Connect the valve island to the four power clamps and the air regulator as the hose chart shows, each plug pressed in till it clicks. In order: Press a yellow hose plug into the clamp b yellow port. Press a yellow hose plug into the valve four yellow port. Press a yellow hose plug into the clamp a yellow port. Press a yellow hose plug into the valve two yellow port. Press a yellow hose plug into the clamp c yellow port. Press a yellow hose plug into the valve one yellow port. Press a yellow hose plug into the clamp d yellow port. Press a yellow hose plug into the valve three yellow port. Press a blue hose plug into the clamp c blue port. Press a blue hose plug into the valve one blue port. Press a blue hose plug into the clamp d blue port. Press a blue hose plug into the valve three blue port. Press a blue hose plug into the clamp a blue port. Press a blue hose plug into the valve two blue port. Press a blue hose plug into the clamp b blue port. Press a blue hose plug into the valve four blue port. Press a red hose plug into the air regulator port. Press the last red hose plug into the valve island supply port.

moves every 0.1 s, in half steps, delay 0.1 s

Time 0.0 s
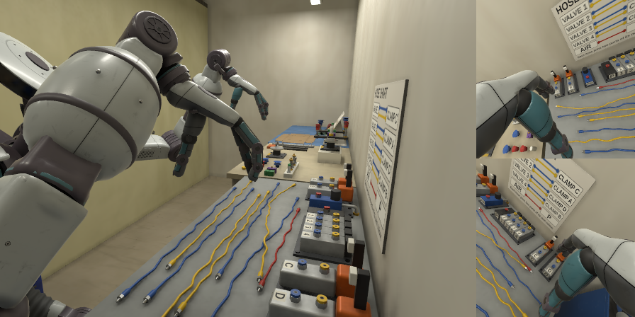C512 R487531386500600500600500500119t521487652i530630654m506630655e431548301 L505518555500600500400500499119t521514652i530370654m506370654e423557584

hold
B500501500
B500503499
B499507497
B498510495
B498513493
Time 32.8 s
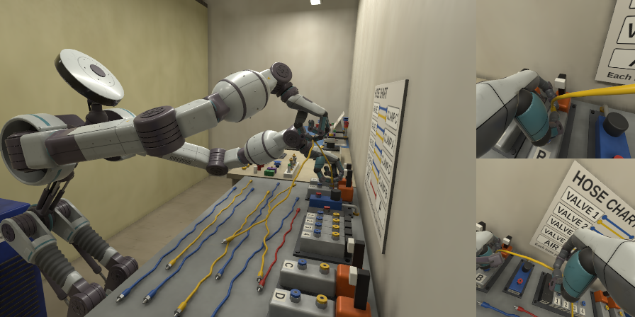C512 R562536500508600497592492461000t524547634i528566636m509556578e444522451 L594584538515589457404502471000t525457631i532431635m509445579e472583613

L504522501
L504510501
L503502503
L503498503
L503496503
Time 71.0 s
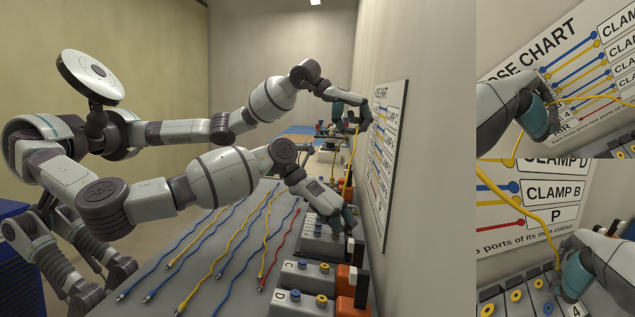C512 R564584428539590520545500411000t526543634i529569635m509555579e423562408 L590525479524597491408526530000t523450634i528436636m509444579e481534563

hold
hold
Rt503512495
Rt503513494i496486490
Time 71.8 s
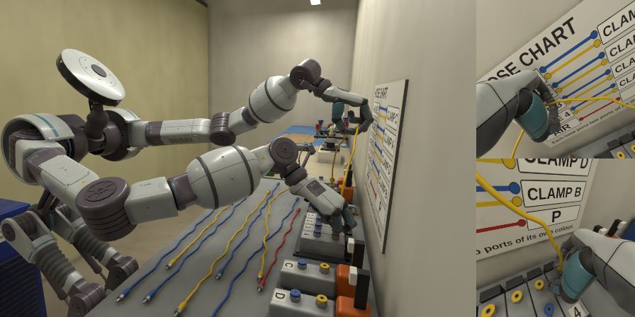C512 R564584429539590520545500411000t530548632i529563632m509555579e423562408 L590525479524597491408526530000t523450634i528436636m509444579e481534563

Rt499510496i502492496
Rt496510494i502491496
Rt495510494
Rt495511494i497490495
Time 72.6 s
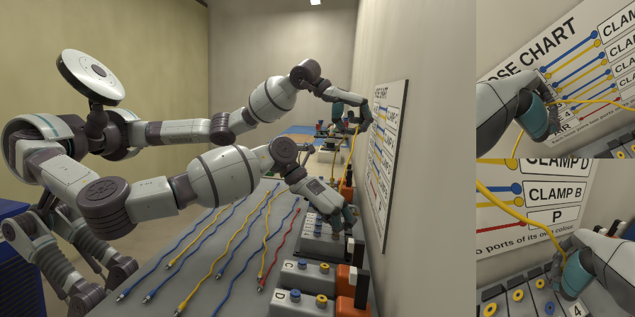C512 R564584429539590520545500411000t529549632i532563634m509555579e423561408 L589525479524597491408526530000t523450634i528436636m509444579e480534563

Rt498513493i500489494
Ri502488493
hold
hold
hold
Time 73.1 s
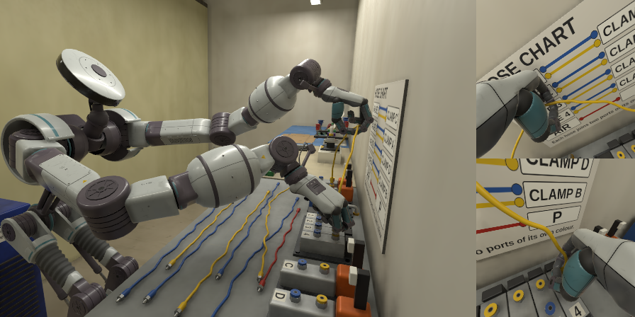C512 R564583429539590520545500411000t527549633i529563634m509555579e423561408 L589525479524597491408526530000t523450634i528436636m509444579e480534563

Rt500514492
hold
hold
hold
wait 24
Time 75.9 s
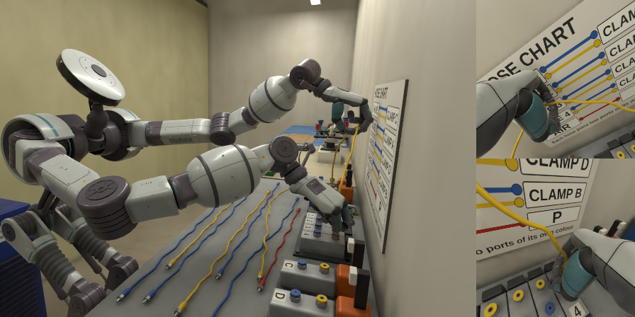C512 R564583429539590520545500411000t527549633i529563634m509555579e423561408 L589525479524597491408526530000t523450634i528436636m509444579e480534563

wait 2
R496504494 Li501506496
R494502494t499508495i501494496m500500503 L498500499501502503500t500502502i499498502m500501503
R494500494t498497498i499506499m500498508 L496500501t497517509i496480509m500502509
R492498491t497490500i498513500m500499509 L494498500503500505500t497529512i494469511m500501509
R491496490t498489501i498513501m500500508 L494498500504500508500t496528509i495468508m500500508
R490494492t498491501i497513501m500501507 L492498499504500508500t497520505i497480504m500500507
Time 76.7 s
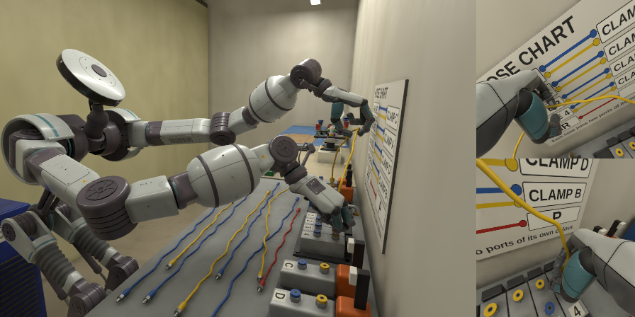C512 R563583428539590519545500411003t525541633i527574634m509554588e423561408 L588525479520598493407522531028t520474645i523407647m509446588e480532561

R493494496i498507501e494492492 L494500500503500509500i499492501
R494492498t500499500i500503500 L495502503503500509500
R494490498i500499500 L494502504504500512500
R490490499 L492500504504500512500
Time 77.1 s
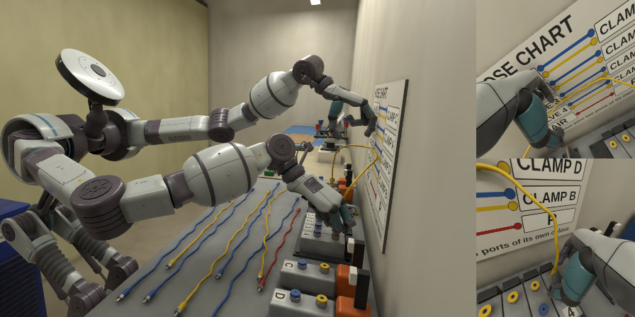C512 R562581427539590520545500411010t524537633i526580635m509555592e421560406 L587526479514599495406515531040t518483647i522400648m509446593e479529558

R485488501 L494478500
R476488502 L496454499t501501500
R466484507 L495428503
R457482509 L488414504t502500500
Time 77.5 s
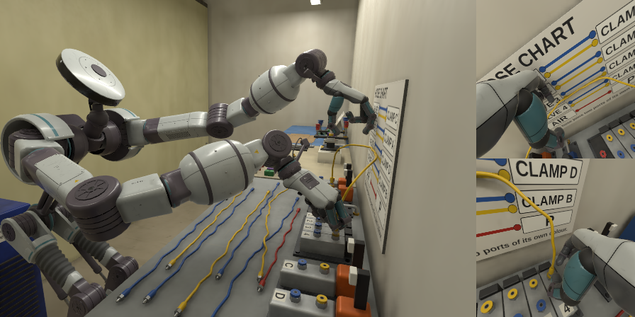C512 R557578428539590520545500411009t524537633i526579635m509555592e419560403 L586517480510599496406511532041t519484647i522399648m509446593e476519553

R447480514e474496470 L461424510t502500500e495464515
R442480516e472494470 L434448522e514510559
R440484522e470500471 L420482532500504500500e529550584
R441490524499498502500e471502473 L412508536500506500500e527566589
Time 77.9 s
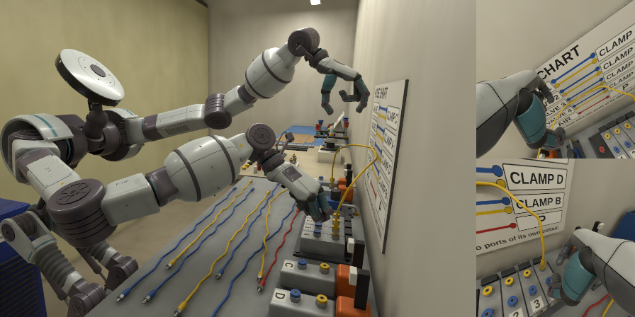C512 R544574432540589519545499410009t524537633i526579635m509555592e412560396 L573504484512599496406512533041t521484647i522399648m509446593e478520563

R442500529496494505500e474502477 L408528535500510500500e523574588
R446504537496488507500 L407538532500516500500e516574584
R452508541493482508500 L412548536499518502500
R461512546490480509500 L421556545499516504500
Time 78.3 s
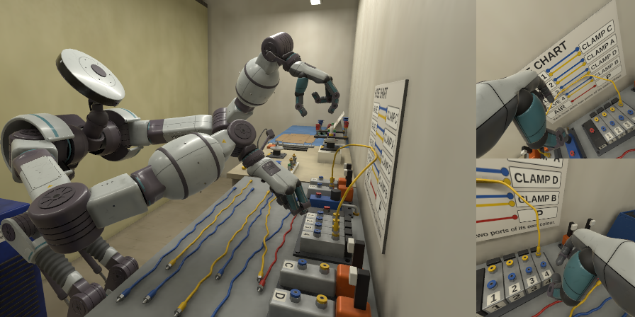C512 R533574438537591519550498413009t524537633i526579635m509555592e407561392 L555510490514599495410515540041t521484647i522399648m509446593e482536582

R467514548490480509500 L443566557500514506500
R469514549490478509500 L463574566504512508500
R468514546490478509500e497494497 L471578568504510508500
R468514546491478508500e499492497 L473578569504510508500
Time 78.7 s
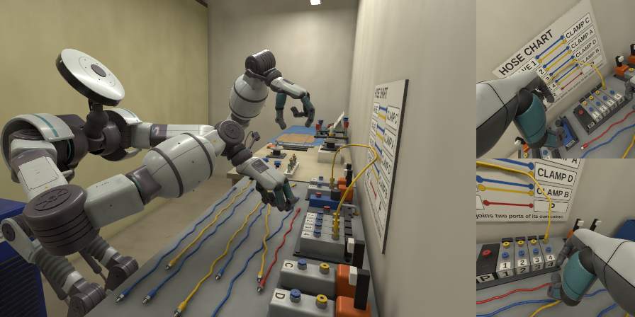C512 R525577448528594517563495423009t524537633i526579635m509555592e407561391 L544524502512599494414513549041t521484647i522399648m509446593e481552599

R468512546491480508500 L472576571502510507500
R468514546490480509500 L472578571502510507500
R468514546490478509500 L474578571504508506500e470550583
R467514548489478507500 L475578569504508506500e466546583
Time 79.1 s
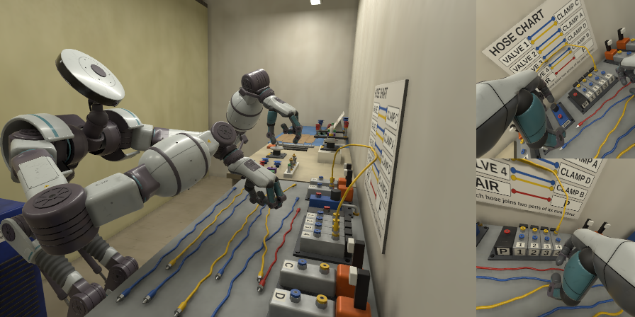C512 R518580458521597513575493434009t524537633i526579635m509555592e407560391 L538541517509599495417510555041t521484647i522399648m509446593e476564617

R468514546489480507500 L473576569502510507500
R468514546490480509500 L472576571502510507500
R468514546490480509500 L474578571503510505500
R467516548491478508500e507492504 L475576569503508505500
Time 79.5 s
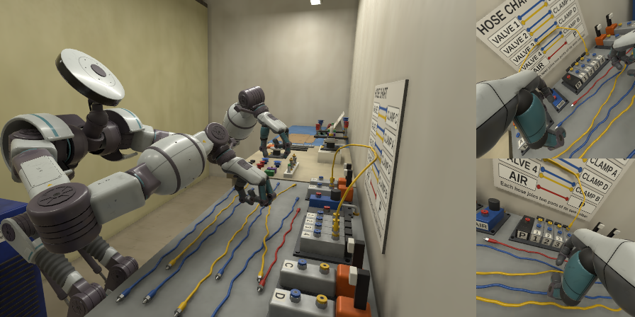C512 R510584469513599507585492448009t524537633i526579635m509555592e409560393 L531559534506600497421506561041t521484647i522399648m509446593e466574634

R467514548491478508500 L473576569504508506500
R469512542491480508500 L473574569504510506500
R472512539491484508500 L474572565503510505500
R478510533494486506500 L478566560501508504500
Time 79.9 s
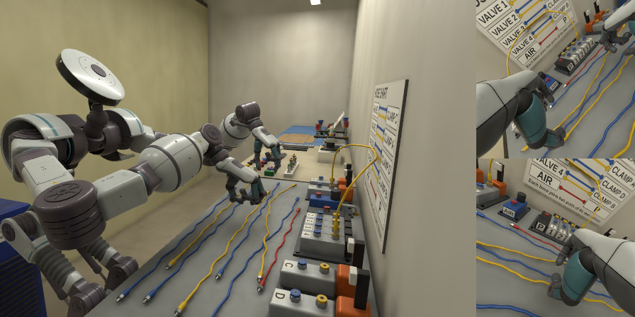C512 R503587478508600502592493461009t524537633i526579635m509555592e411559395 L526573548503600499425503566041t521484647i522399648m509446593e454580651

R483506526494488504500 L482552547501506504500
R488506517497492503500 L487536533501504504500
R493504508 L492520516501502503500
R497502501499498502500
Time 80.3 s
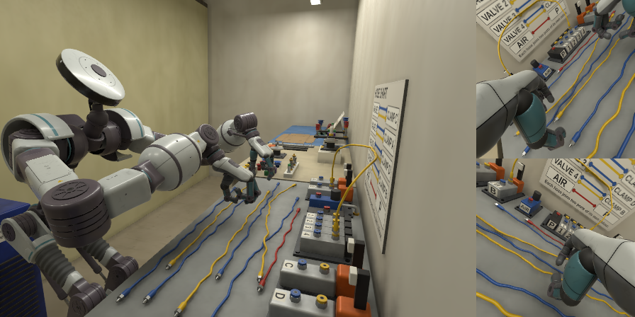C512 R500588483505600499595495468009t524537633i526579635m509555592e412559396 L522583557501600499428501569041t521484647i522399648m509446593e447582659

R500500500 L500500500
hold
Rt500501500i500499500
R507512504t500504500i501496500
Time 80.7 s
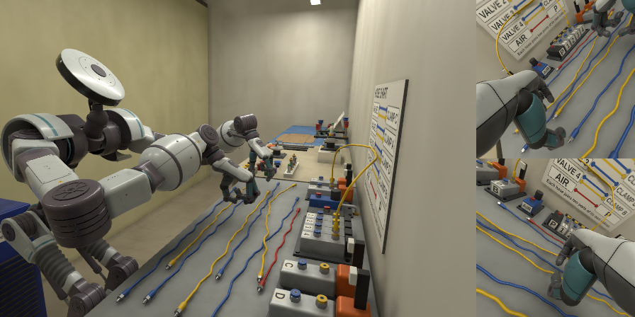C512 R500588483505600499595495469009t524537633i526579635m509555592e412559396 L522584557501600500428501569041t521484647i522399648m509446593e447582659

R516526510500498500500t500502499i500498499
R523540514500494500500t500500499i500499500e508514509
R525546515500494500500t500502500i500498500e506516508 Le501494503
R517544512500496500500t500502499i500497499m500500499
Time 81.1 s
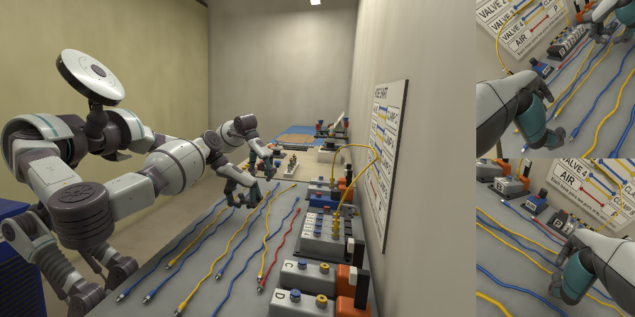C512 R504597486504600499596496472005t524540633i527576635m509555592e414562398 L522584557500600500428500569041t521484647i522399648m509446593e447582659

R510538508t500500501i500500501m500500501
R503530503501498498500t500501501i500500501
R500522500t500503499i500498499m500500499
Rt500501500i500499500m499500500
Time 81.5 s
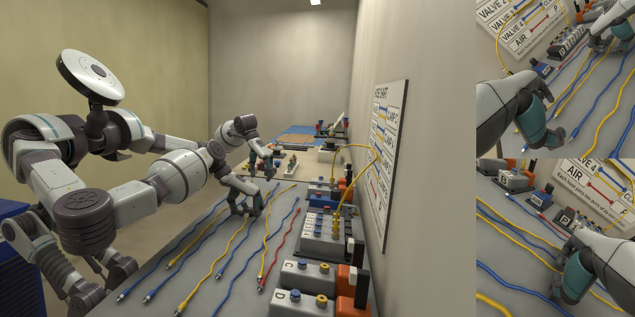C512 R505603486505600499596495473003t524541633i527575635m509555593e414566399 L522584557500600500428500569041t521484647i522399648m509446593e447581659

R500504500
Rm500500501
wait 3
R500502500
hold
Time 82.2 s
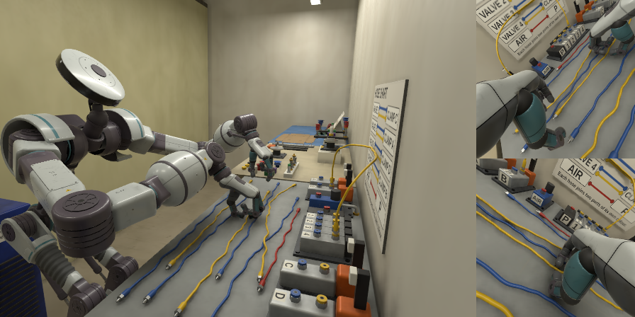C512 R505603486505600499596495473002t524542633i527574635m509555593e414567399 L522584557501600500428500569041t521484647i522399648m509446593e447581659

R500504500
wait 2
Rt500503500i500497500
Rt500505500i501495500
hold
Rt500504500i501495500
Rt500503500i500495500
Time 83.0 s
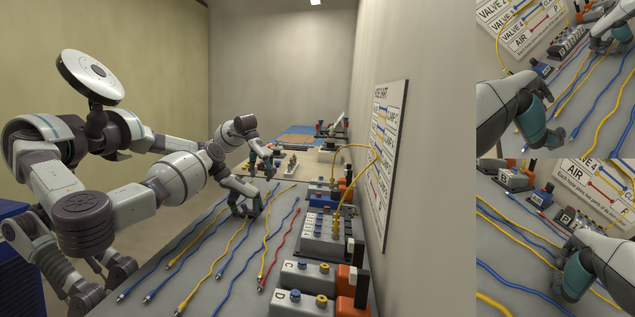C512 R505603486505600499596495473000t524546633i527571635m509555593e414567399 L522584557500600500428500569041t521484647i522399648m509446593e447581659

R499502502t500503500
Rt500503500i500495500
Rt500504500i501495499
Rt500504500i500499500
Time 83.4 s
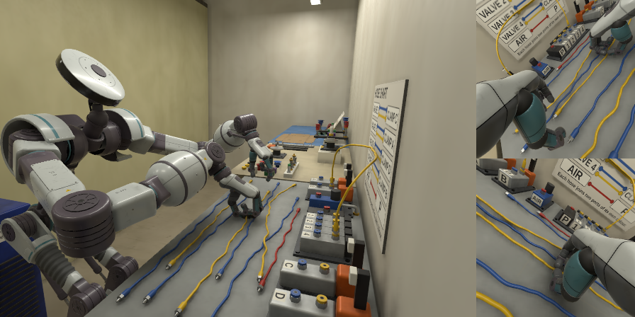C512 R505603486505600499596495473000t524548634i527568636m509555593e414567399 L522584557501600500428500569041t521484647i522399648m509446593e447581659

Rt500501499i500498499
Rt501503498i501496498m500500498
R500500500t501505497i501493497m500499496 Lt501497495i501503495
R500488500t501508496i502491496 L499500496t502494489i502507489
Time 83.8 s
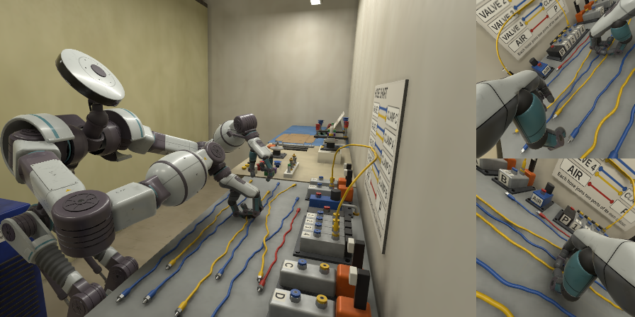C512 R505603486505600499596495473000t524549634i527568636m509555592e414566399 L522584557501600500428500569041t521484647i522400648m509446593e447581659

R500470500i502491495m500500496 L497500495t503491487i503509488
R500452500m500500496 L498500493t502490491i502510492
R500438500500502500500m500500496e509466503 L498500493t501489496i502510497
R500426500m500500496e510456501 L497500491i501506500
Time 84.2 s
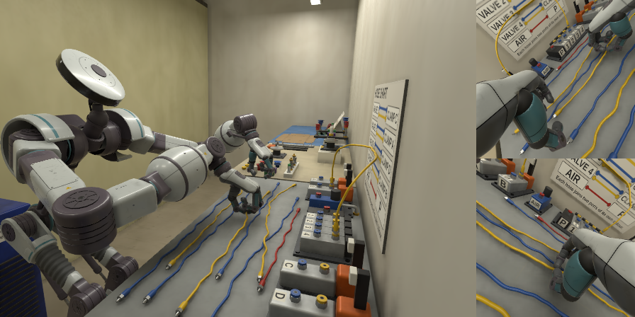C512 R505595486505600499596495473000t524548634i528567636m509554587e415562399 L522584556501600500428501569025t524473634i525411635m509446593e447581658

R500412500m500500496e513450504 L495500490i500505500
R500402500499502502500m500500496e518448510 L495502490t500497500i500503500
R500394500m500500496e517442512 L495500490t500500499
R499392502500502500500m500501497e516440514 L496500488t500499500
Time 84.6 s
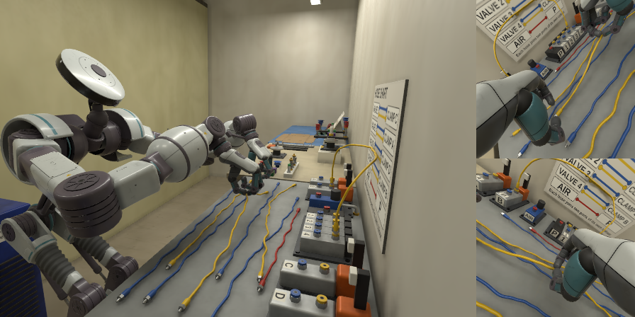C512 R505575486505600499596495471000t524548634i528567636m509554582e418551401 L521584553500600500428500569014t524466634i526418635m509446593e448582657

R499398502500504500500m500501498e515442513 L496500488t500502500i500501500
R500408500m500501498 L497500491t501499499i501503499m500500498
R503420499m500501499 L498500493t500499500i500500501m500499500
R502436501 L496500492i500501500
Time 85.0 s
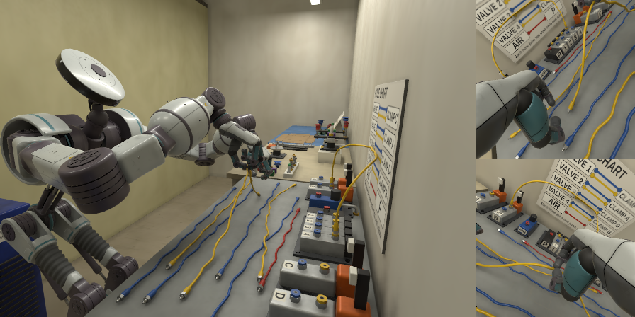C512 R505554486505600499595495469000t524548634i528567636m509555579e421540403 L520584551500600500428500569013t524466633i526420635m509446592e449582656

R499450502500502500500 L496500492i500498501
R500464500 Li500499500
R500478500 L499500496
R500490500
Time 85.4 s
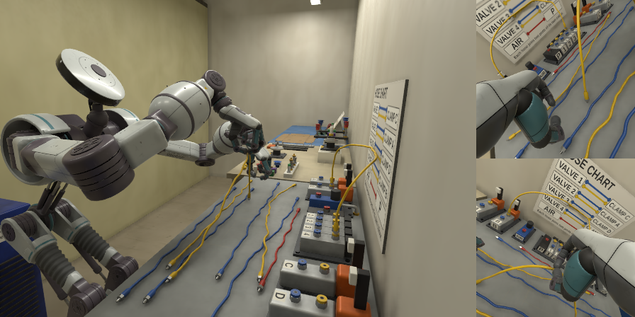C512 R505544487505600499595495469000t524548634i528567636m509556579e422535405 L520584550500600500428500569013t524465633i526418636m509445593e450583655

hold
hold
hold
hold
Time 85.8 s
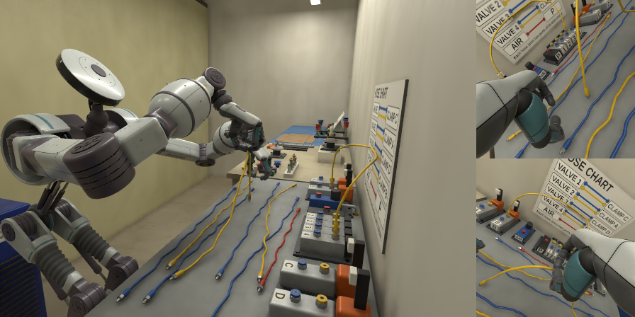C512 R505544487505600499595495469000t524548634i528567636m509556579e422535405 L520584550500600500428500569013t524465633i526418636m509445593e450583655

hold
hold
hold
hold
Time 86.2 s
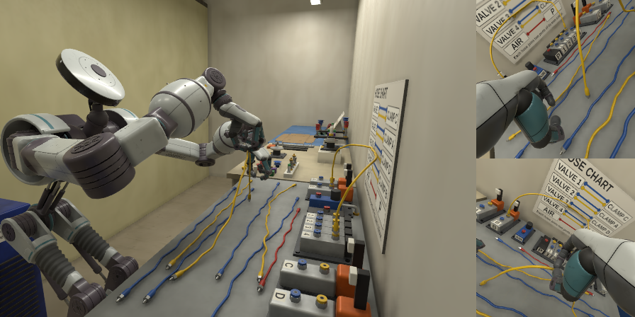C512 R505544487505600499595495469000t524548634i528567636m509556579e422535405 L520584550500600500428500569013t524465633i526418636m509445593e450583655

hold
hold
hold
hold
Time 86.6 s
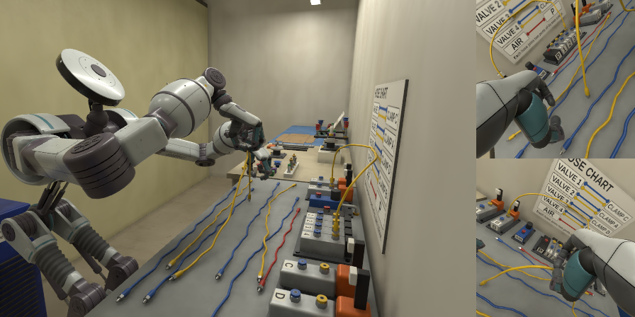C512 R505544487505600499595495469000t524548634i528567636m509556579e422535405 L520584550500600500428500569013t524465633i526418636m509445593e450583655

hold
hold
hold
hold
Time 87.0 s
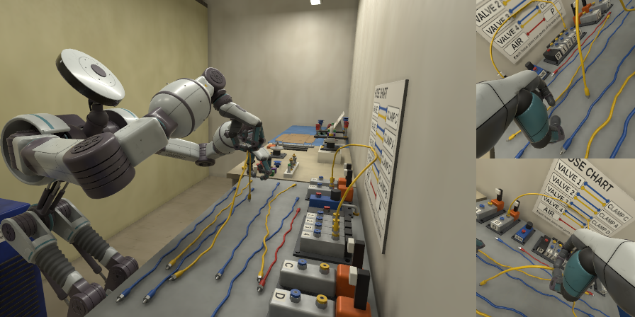C512 R505544487505600499595495469000t524548634i528567636m509556579e422535405 L520584550500600500428500569013t524465633i526418636m509445593e450583655

hold
hold
L497504495499494502500
L494508487499486502500
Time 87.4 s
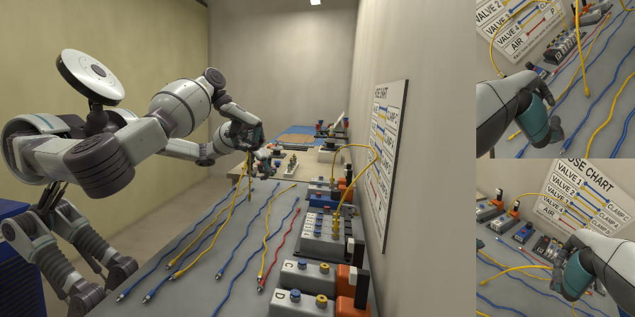C512 R505544487505600499595495469000t524548634i528567636m509556579e422535405 L519584549500600500426500568013t524465633i526418636m509445593e450583655

L491512478497478503500
L487514475497472503500
L484516471496468505500
L484518467496468505500
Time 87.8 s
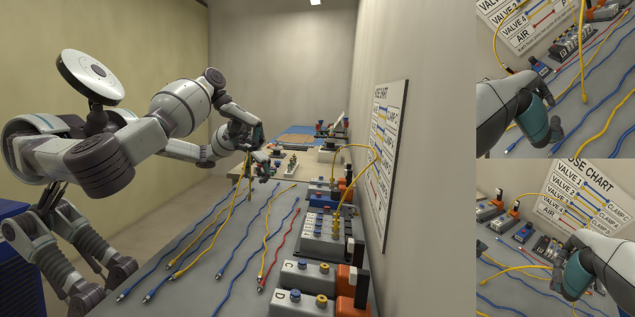C512 R505544487505600499595495469000t524548634i528567636m509556579e422535405 L517587544497600497414499552013t524465633i526418636m509445593e451586651

L484518467499466504500
L484518467499466504500
L484518467496468505500
L484520467496470505500
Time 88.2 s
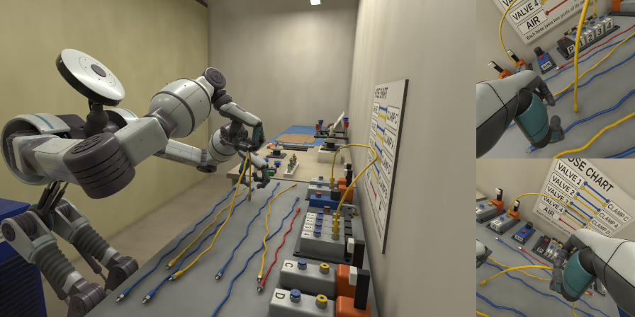C512 R505544487505600499595495469000t524548634i528567636m509556579e422535405 L513591537495600493404497529013t524465633i526418636m509445593e454590644

L486524466499476504500
L487528462499484502500
L490524467500492500500
L493518477
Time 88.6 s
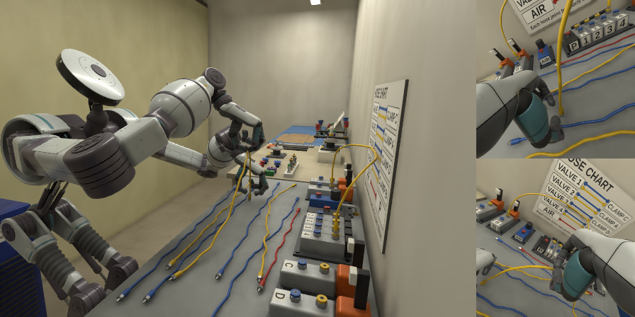C512 R505544486505600499595495469000t524548634i528567636m509556579e422535405 L511596529494599490401495515013t524465633i526418636m509445593e457595636

L498508489
hold
hold
hold
L500502500t500499500i500502500
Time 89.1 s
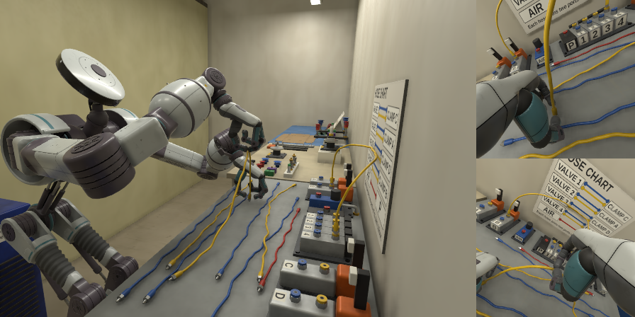C512 R505544487505600499595495469000t524548634i528567636m509556579e422535405 L510597528494599491401496516013t524465633i526418636m509445593e457596635

Lt500495500i500505500
L500502500
Li501505500
Li501505500
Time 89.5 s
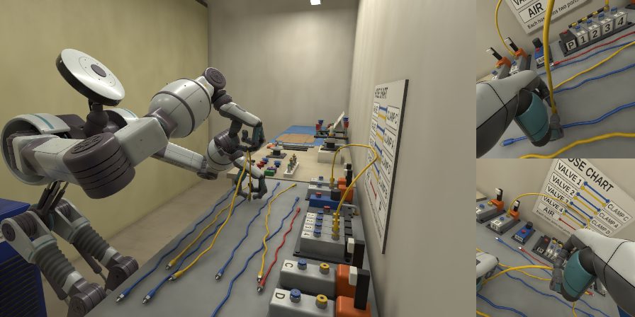C512 R505544487505600499595495469000t524548634i528567636m509556579e422535405 L510598527494599491401496516007t524461633i526423636m509445593e457596635

Lt500499500i501505500
Lt500498500i500505500
Lt500497500i500505500
Lt500496500i500505500
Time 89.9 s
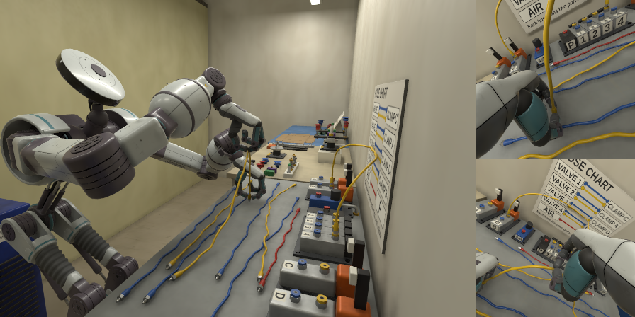C512 R505544487505600499595495469000t524548634i528567636m509556579e422535405 L510598527494599491401496516002t524459634i527429636m509445593e457596635

Lt500499499i500502499
Lt501495497i501505496m500501497
Lt501491495i502509494m500501496
Lt501489495
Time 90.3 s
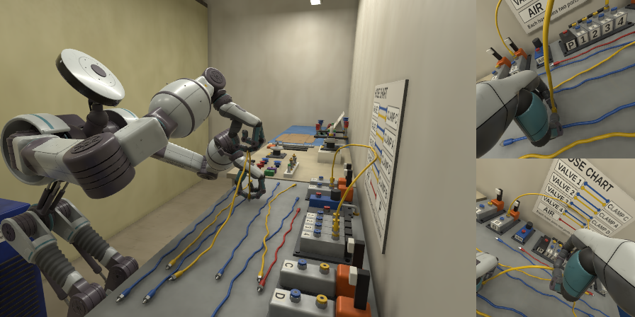C512 R505544487505600499595495469000t524548634i528567636m509556579e422535405 L510598527494599491401496516000t524458633i527430635m509446590e457596635

Lt501489495i502510495m500500496
Lm500500496
Lm500500496
Lt502490496m500500496
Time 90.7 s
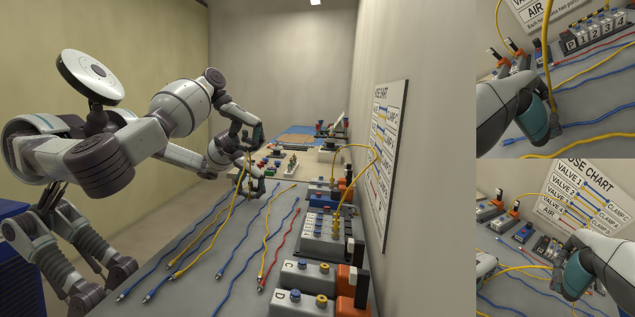C512 R505544487505600499595495469000t524548634i528567636m509556579e422535405 L510598527494599491401496516000t523457632i527430635m509446586e457596635

hold
Lm500500496
hold
Lm500499497
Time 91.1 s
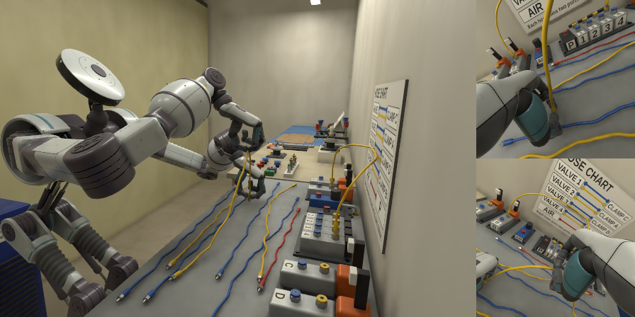C512 R505544487505600499595495469000t524548634i528567636m509556579e422535405 L510598527494599491401496516000t523457632i527430635m509446581e457596635

R502500501 L500498500
R508498507e504490508 L506486502500498500500e506488500
R516494514 L515470507498496499500
R526490523498502499500 L521454511496496499500
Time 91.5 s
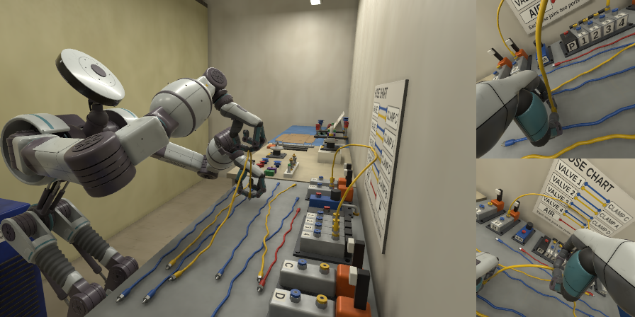C512 R508543488505600499595495468000t524548634i528567636m509556579e423534407 L512593528495599490401496514000t524457632i527430635m509445580e458594635

R532492530 L528442516496494501500
R540490537 L541432522494492500500
R548488539501502498500 L554430529494490498500
R552484545e534480556 L569446538492488497500
